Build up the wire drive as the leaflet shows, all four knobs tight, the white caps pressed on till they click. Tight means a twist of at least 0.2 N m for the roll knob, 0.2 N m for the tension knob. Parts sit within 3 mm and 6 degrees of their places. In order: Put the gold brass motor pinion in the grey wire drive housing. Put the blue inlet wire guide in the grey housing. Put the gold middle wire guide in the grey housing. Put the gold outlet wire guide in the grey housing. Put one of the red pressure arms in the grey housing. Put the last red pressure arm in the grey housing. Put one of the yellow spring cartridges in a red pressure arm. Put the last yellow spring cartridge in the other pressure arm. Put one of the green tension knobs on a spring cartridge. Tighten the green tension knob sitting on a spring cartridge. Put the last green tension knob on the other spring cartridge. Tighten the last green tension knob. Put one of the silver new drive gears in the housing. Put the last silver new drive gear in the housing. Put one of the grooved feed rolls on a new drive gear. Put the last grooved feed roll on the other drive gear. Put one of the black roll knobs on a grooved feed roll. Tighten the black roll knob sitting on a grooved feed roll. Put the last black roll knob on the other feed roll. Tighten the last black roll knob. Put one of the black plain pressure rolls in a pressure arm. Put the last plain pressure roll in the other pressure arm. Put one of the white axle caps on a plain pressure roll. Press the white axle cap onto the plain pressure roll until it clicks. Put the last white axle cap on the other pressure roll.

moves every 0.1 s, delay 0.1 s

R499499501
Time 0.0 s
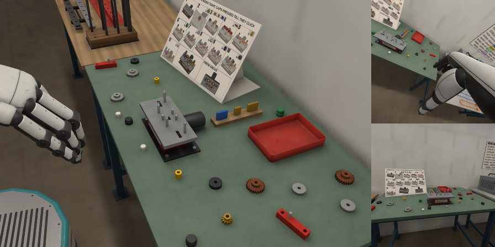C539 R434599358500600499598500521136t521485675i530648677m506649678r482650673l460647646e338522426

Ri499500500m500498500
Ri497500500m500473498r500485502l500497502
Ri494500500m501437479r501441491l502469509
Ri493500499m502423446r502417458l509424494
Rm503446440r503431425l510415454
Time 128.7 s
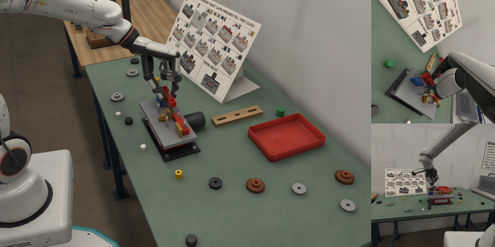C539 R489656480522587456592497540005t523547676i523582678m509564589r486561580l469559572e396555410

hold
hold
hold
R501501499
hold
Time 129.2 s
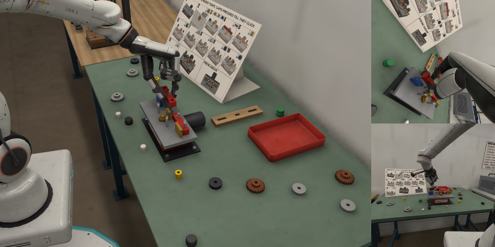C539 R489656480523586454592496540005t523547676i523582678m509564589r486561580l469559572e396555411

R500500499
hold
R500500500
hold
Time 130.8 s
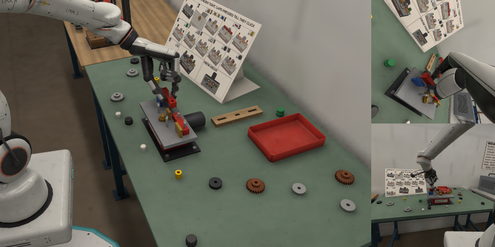C539 R489658481524586454592496540005t523547676i523582678m509564589r486561580l469559572e397555412

hold
hold
R500501499
R500502499
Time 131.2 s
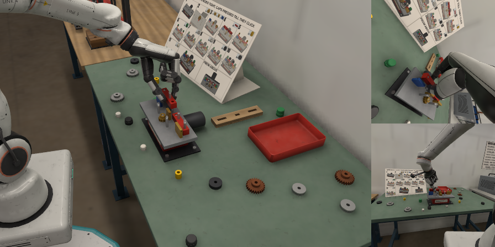C539 R489658481524586454592496540005t522547676i523582678m509564589r486561580l469559572e397555412

R500502499
R500502499
hold
hold
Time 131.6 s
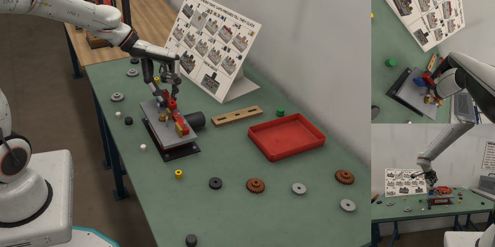C539 R489659481523586454592496540005t523547676i523582678m509564589r486561580l469559572e397555412

hold
R500499499503501501500
R500498498506501503500
R500498497508500504500
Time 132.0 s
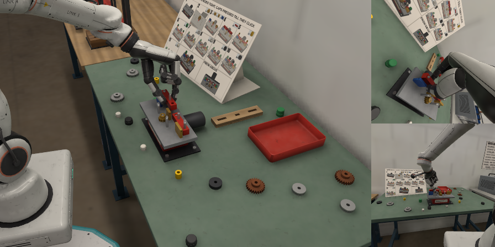C539 R489660481522587456592496539005t522547676i523582678m509564589r486561580l469559572e397555412

R501498497510500504500
R501498497511500504500
R501497497511500504500
R501497497510500504500
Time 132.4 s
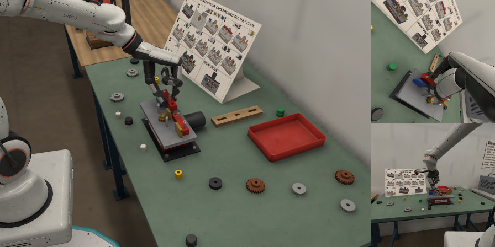C539 R489660480517594469592496539005t522547676i523582678m509564589r486561580l469559572e394554406

R501498498509500504500
hold
R499499500500500500500
R499499501497500498500
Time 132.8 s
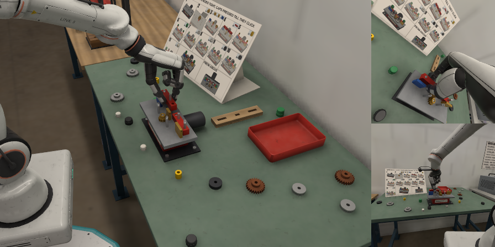C539 R489659480513597479592497539005t523547676i523582678m509564589r486561580l469559572e392554403

R499499502496501498500
hold
hold
hold
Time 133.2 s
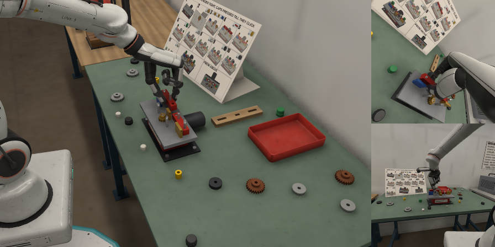C539 R489659480514596474592497538005t522547676i523582678m509564589r486561580l469559572e393554404

R500499500497500499500
R499500500495501498500
Rt503522492i503479492
R500501500499500499500
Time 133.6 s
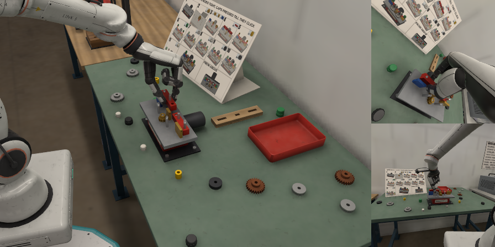C539 R489660480515594470593497538005t523547676i523582678m509564589r486561580l469559572e394554405

R500502499
R500502499
R500502499
hold
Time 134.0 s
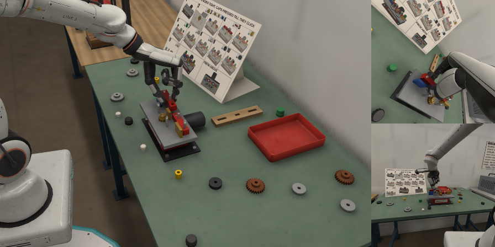C539 R489660480516594470592496538005t522547676i523582678m509564589r486561580l469559572e394554406

hold
hold
R499499499498500499500
R499498499496500499500
R499498500496500498500
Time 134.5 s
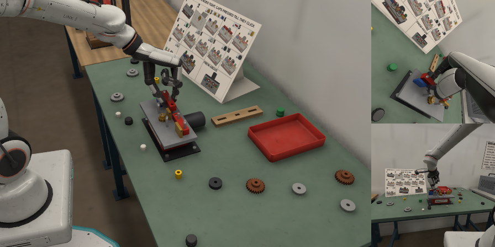C539 R489660480517593468592496538005t523547676i523582678m509564589r486561580l469559572e394554406

R499498500497500498500
R499499500498500499500
hold
R500500499
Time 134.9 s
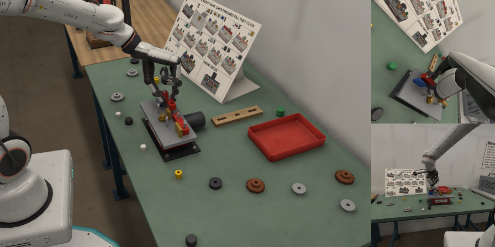C539 R489660480519592464592496539005t523547676i523582678m509564589r486561580l469559572e395555408

R500501499t502523493
R500502499
R500502499
R500502498
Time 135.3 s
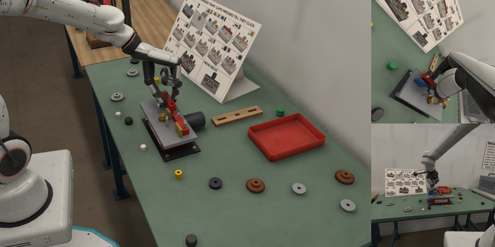C539 R489661480519592464592496539005t522547676i523582678m509564589r486561580l469559572e395555408

hold
R500500499
hold
hold
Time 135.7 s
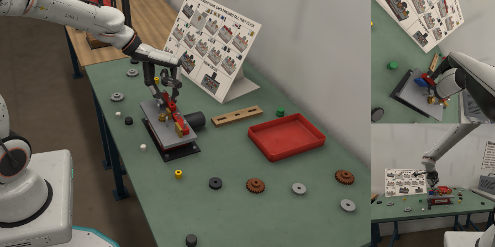C539 R489661480518592464592496539005t522547676i523582678m509564589r486561580l469559572e396555408

hold
R500500499
R500501499
R500502499
R500502499
R500502499
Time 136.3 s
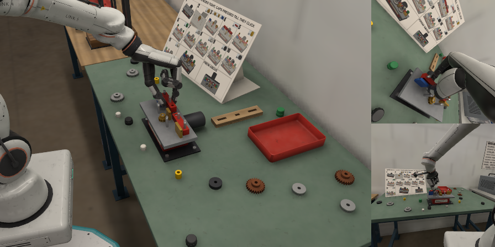C539 R489662480518592464592496539005t522547676i523582678m509564589r486561580l469559572e396555409

R500502499
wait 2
Rt502517495i503484494
R500500498t501506499i501494499
Rt500499500i500501500
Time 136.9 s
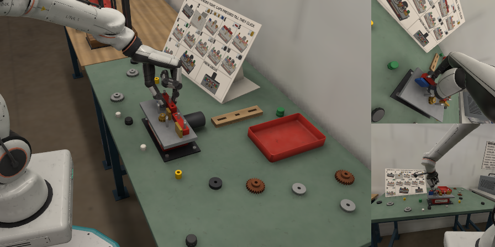C539 R489662480518592464592497539005t522547676i523583678m509564589r486561580l469559572e396555409

Rt500499500
Rt500498500i499501500
Rt500498500i499502500
Rt500496500i499506500m500499502r500499502l500499502
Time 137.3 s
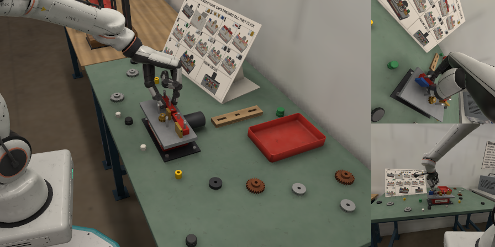C539 R489663480518592464592497539009t521545677i522585679m509564589r486561580l469559572e396555409

Rm500501505r500498506l500499504
Rm500499507r500498505l500498504
Rt500501500m499498511r500498509l501498508
hold
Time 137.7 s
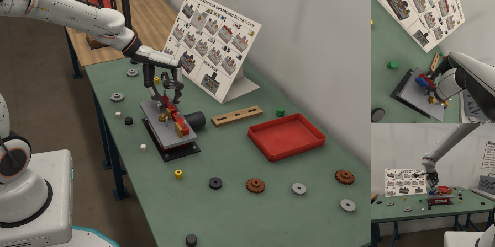C539 R489663480518592464592496539015t521541677i522591679m510564595r486559585l469557577e396555409

Rm499501505r500499507l501499506
R500498499m500500503r500500503
R500494500m500500503r500500502
R500487500l500500501
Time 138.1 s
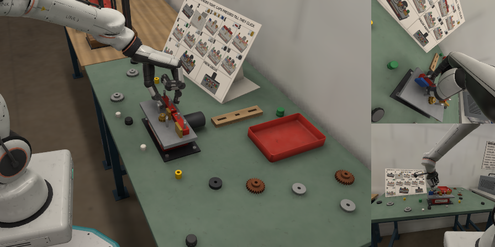C539 R489662480518592464592496539013t521542677i522591679m509562603r486557593l470556584e396555409

R499479500502500501500
R498473501504500502500m500500501
R497470507508500504500
R496473515512500505500t500498500i500501499
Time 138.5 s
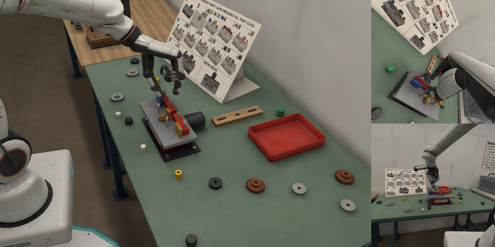C539 R488653481517593469592496538012t521543677i522591679m509562605r486557593l470556585e393554405

R494483527510500505500t500495500i499504499
R491494538507500504500
R490500545505500504500
R491501546505500504500i500502500
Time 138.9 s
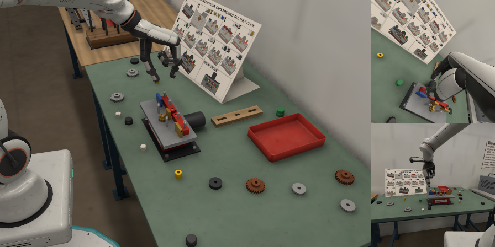C539 R485647496510598481592497538019t521538677i521594678m509562606r486557593l470556585e394554405

R491501546505500503500
R490501545506500503500
R490505545506500503500
R491511543506500503500
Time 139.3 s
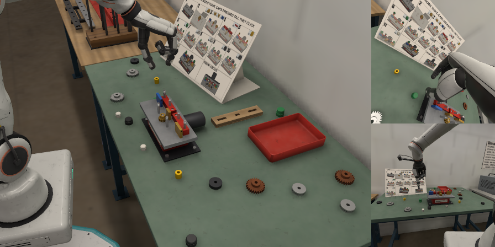C539 R481648517505599488593500538019t521538677i522595678m509562606r486557593l470556585e400556417

R492521540505500502500
R492529535505499502500
R492534530505499501500
R493534525505500501500
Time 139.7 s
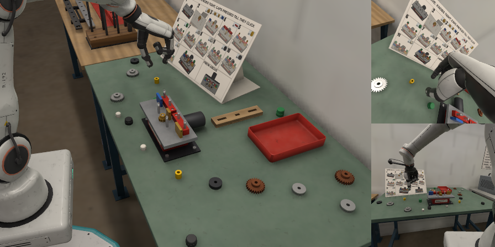C539 R477658534502600493593501538019t521538677i522595678m509562606r486557593l470556585e405560430

R495530519
R497524514503500500500
R498516510503500500500
R498510506
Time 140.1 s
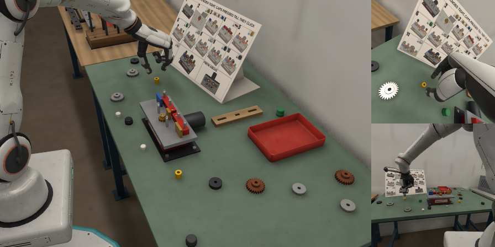C539 R475671543501600497593501538019t521538677i522595678m509562606r486557593l470556585e407564439

R499504502
hold
hold
hold
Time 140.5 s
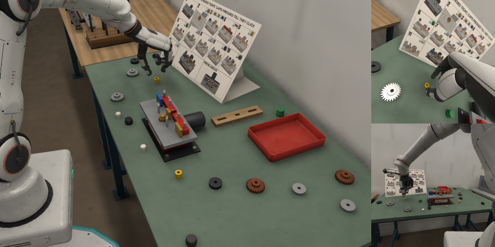C539 R475673545501600498593500538019t521538677i522595678m509562606r486557593l470556585e408565440

hold
R500502499t500504500i500497500
R500506499
R499510498i500497500
R499513498t500505499i500496499m500500499l500500499
